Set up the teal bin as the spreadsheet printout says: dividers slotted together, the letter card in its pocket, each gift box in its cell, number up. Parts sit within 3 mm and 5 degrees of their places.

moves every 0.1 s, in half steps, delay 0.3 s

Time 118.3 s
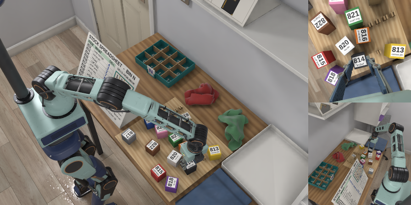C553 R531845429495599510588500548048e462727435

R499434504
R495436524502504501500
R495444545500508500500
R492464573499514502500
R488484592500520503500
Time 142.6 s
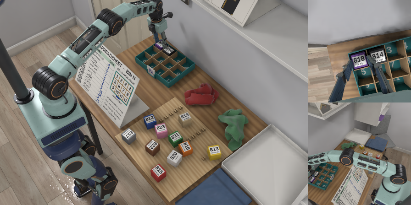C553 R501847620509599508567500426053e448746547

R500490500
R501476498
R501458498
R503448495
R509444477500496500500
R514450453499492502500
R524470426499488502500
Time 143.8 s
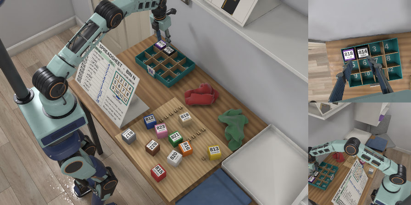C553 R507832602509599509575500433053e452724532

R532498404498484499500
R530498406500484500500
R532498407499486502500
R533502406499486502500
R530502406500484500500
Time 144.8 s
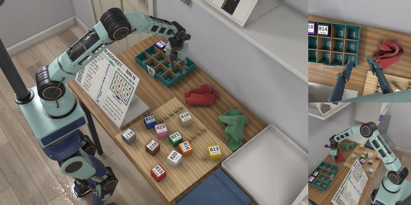C553 R525832550505599511591500459053e463712498

R531498402498486499500
R532500404497484500500
R530500406499484502500
R533502406500484500500
R534502404500484500500
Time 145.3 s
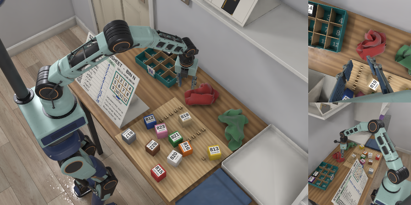C553 R534831523504599511596499473053e466713482

R532500404500484500500e510524441
R531498402500486500500
R531498402500486500500
R530500406500484500500
R532502410498484499500
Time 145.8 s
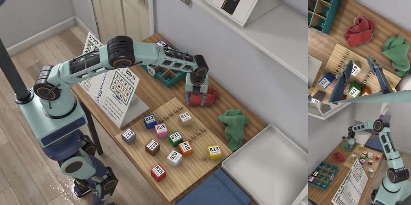C553 R542831497501599512599500488053e469718466

R533500406498484499500
R534496401500484500500
R532498404500486500500
R531500409498486499500
R530502413498484499500
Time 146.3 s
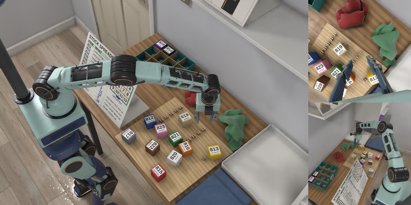C553 R551831471500599512600500503053e471729455

R526508423498486499500
R516524447498492499500
R507538473
R503538492
R503528500500500500500
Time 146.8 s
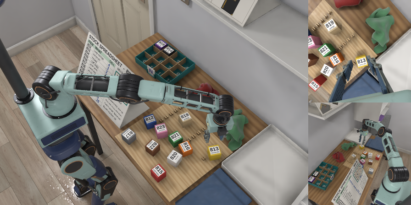C553 R559832448498599512599500517053e475745450

R503514500
hold
hold
hold
hold
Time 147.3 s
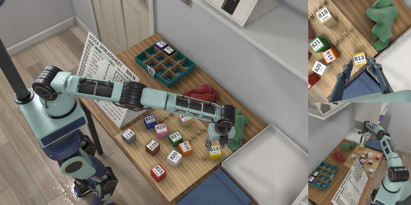C553 R560839446498599512598500517053e476751450

R500508500500500500513
R498516499
R500522500
R500520500
R500518500
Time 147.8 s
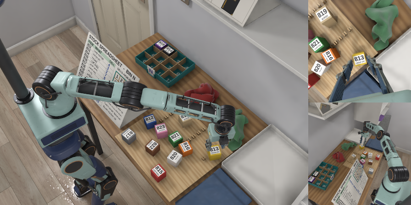C553 R560841446498599512598500517061e476751450

R501514498
R501512498
R501510498
R500506500
hold
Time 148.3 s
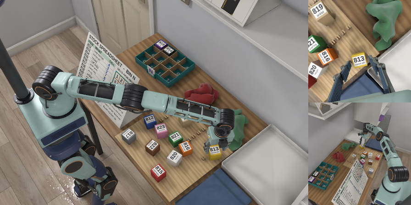C553 R560845445498599512598500517066e477755450

hold
hold
R500502500
R502504501
hold
R500502500
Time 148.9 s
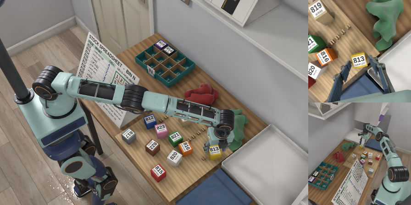C553 R560846445498599512598500517066e477755450

hold
hold
hold
R500500500500500500478
hold
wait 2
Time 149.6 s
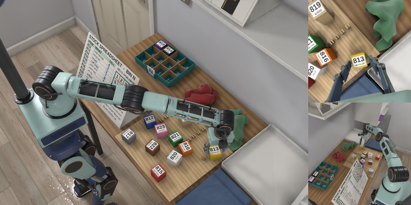C553 R560847445498599512598500517065e477756451

hold
hold
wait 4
R500490500
R500476500
R500460500
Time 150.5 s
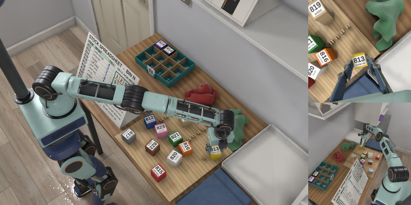C553 R560846445498599512598500517048e477756451

R499446502
R500436500
R500434503
R496436519500504500500
R488442538500508500500
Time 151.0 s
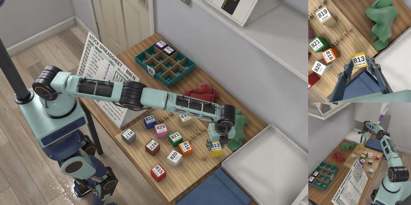C553 R560835445498599511598500517048e476748450

R482462563500512500500
R477486587502516501500
R477500597500518503500e486448522
R479502598500518500500
R477500597500518500500
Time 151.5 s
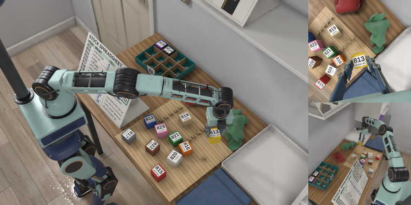C553 R556823459500599511600500508048e472731453

R476500596502518501500
R478498600502518501500
R478500602500520500500
R477502601500520500500
R476502599500518500500
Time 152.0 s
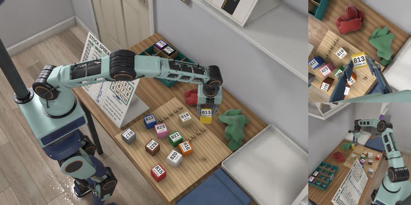C553 R550823486501599511600500491048e469720463

R477502597502518501500
R478500600502518501500
R476500599500518500500
R476500599501518498500
R475502597501518498500
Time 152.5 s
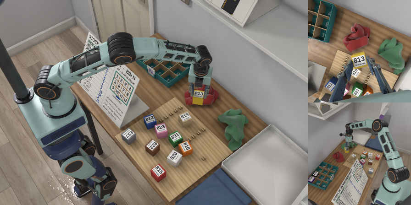C553 R543824513503599511596500473048e468715478

R476500599500518500500
R479500598500518500500
R479500598500518500500
R478502600500518500500
R477502597501518498500
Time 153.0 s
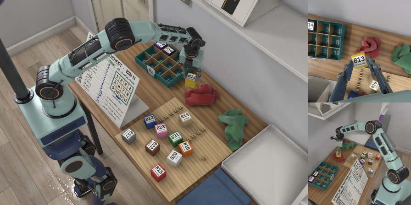C553 R537824540505599510590500456048e466714494

R477502597501518498500
R479498601500520500500
R480500604500520500500e489536563
R477504604501518498500
R476502599501518498500
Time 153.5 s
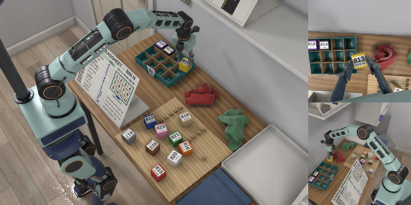C553 R531824567507599509581500441048e463718512

R478502590501518498500
R482518570500514500500
R487532552502510501500
R496540529
R499542512
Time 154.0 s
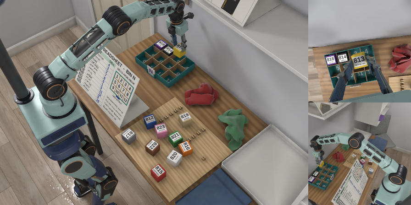C553 R524826592509599507570499428048e459730529

R502534501501500498500
R500524500
R498514499
hold
hold
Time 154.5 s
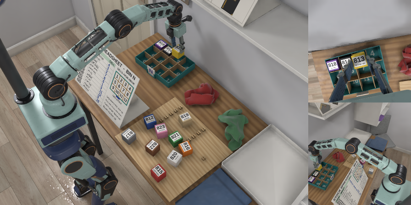C553 R524836596509599508568500427048e459737532

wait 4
R500502500
R498508499
R498510499
R500510497
R500510497
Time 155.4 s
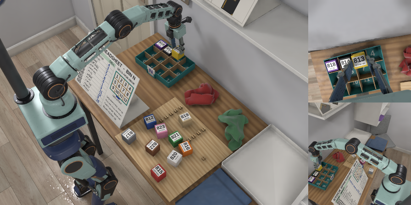C553 R524837596509599508568500427048e459737532

R500512497
R498510499
R498510499
R500510500
R500510500
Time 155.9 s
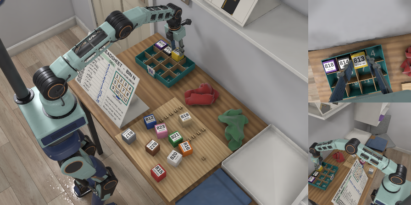C553 R523840596509599508568500427048e460738532

R500510500
R500510500
R501510498
R500510500
R500512500
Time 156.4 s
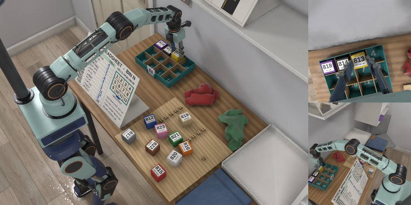C553 R523843595509599508568500427048e460740532

R500512500
R500510500
R500510500
R500510500
R499512502
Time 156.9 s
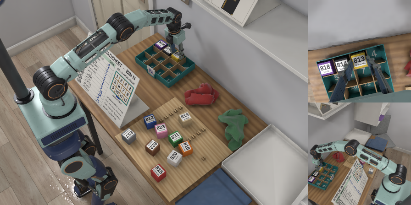C553 R523846595509599508568500427048e460741533

R500512500
R500512500
R500500500
hold
hold
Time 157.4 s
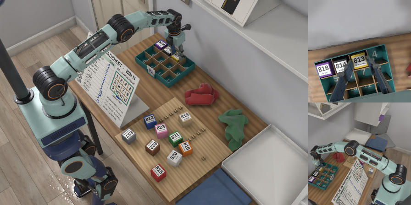C553 R523848595509599508568500427048e461743533

hold
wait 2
R498500499500500500515
R498500499500500500505
hold
hold
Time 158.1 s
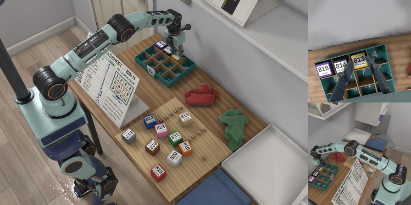C553 R523848595509599508568500427048e461743533

hold
hold
R500492500
R500480500
R502468501
R499464504
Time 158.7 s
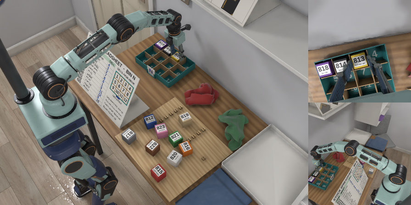C553 R523848595509599508568500427053e461742533

R487472515
R474486526
R468494534
R468500534
R469504537
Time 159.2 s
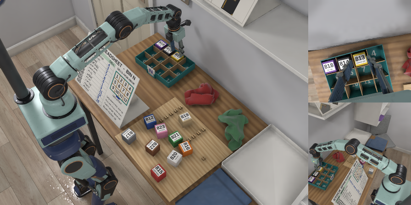C553 R521840597509599508568500427053e458738534

R471506533
R478510524
R489514512
R497516505
R499514502
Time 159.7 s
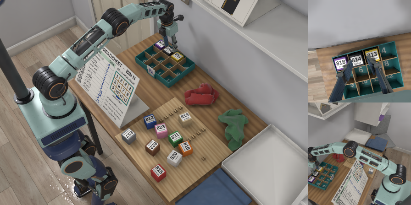C553 R513841607509599508568500427053e454739539

hold
hold
hold
hold
hold
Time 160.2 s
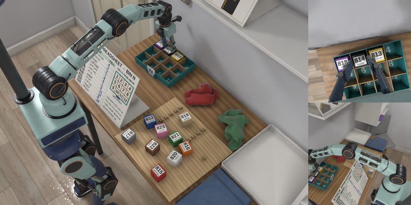C553 R512844608509599508568500427053e454741540

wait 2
R500502500
R500506500
R500508500
R500508500
R498508499
R498508499
R500508500
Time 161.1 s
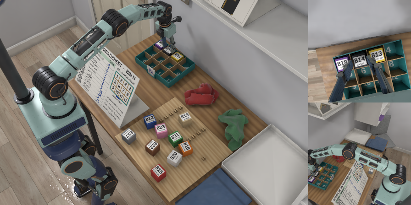C553 R512845608509599508568500427053e454742540

R500508500
R500506500
hold
hold
hold
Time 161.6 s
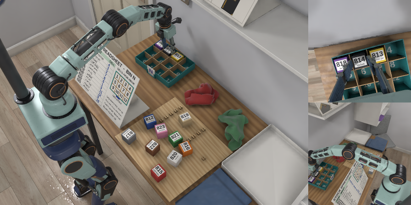C553 R512847608509599508568500427053e455743540

R500500500499500502491
hold
hold
hold
hold
hold
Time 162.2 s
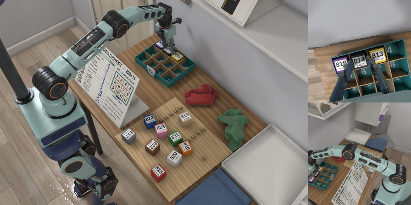C553 R512847608508599507568500427049e455744540

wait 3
R500500503
R503500502
hold
R503500502
R503498502
hold
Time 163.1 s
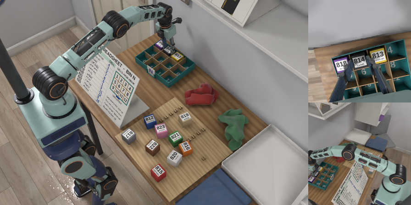C553 R512847608508599507568500427048e455744540

hold
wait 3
R500502500
hold
R500504500
hold
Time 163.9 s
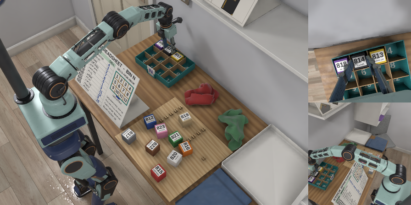C553 R513847608508599507568500427048e455745540

R500500500
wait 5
R500500500500500500515
R498500499500500500504
hold
hold
hold
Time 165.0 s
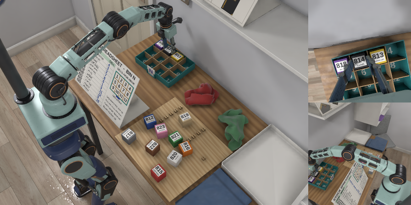C553 R513847608508599507568500427054e455745540

hold
R500488500
R500476500
R503458500
R503446495500498500500
R501444474500494500500
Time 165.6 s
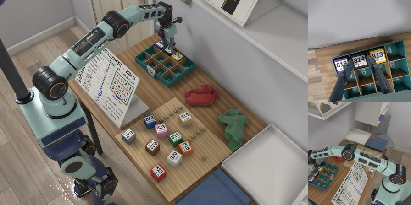C553 R512845608508599507568500427052e454743540

R503448448500488500500
R504466422500482500500
R504484405500478500500
R503494399499476502500
R503494396499476502500
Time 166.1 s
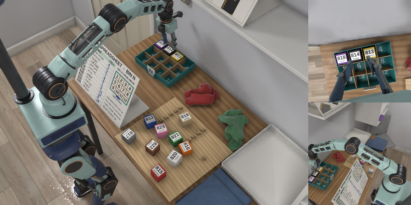C553 R513832598509599509574499433052e455727531

R505496400499476502500
R506498399499476502500
R506498399499476502500
R506498399499478502500
R506500396499478502500
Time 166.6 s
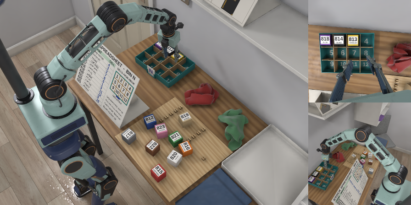C553 R515830570506599510587499451052e458712512

R506500391500476500500
R506502396500476500500
R505502400499476502500
R502502401499476502500
R496502403499476502500
